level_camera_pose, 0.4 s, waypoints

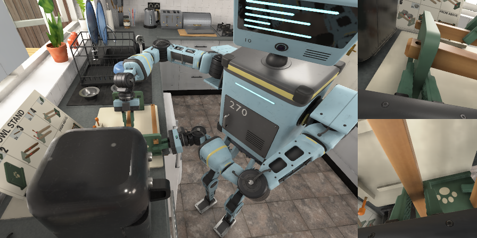R -205 612 656, 7 90 -42, 99 -1 15, 22. L -75 655 567, -97 21 -15, -15 0 99, 14. Base. Camera 708, 3 65 76, 100 -5 0
R449653414507590458599499515022 L481664392403521485485500599014 B500500500

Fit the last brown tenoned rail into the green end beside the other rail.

R449654413508588453599499515000 L481664392403521485485500599000
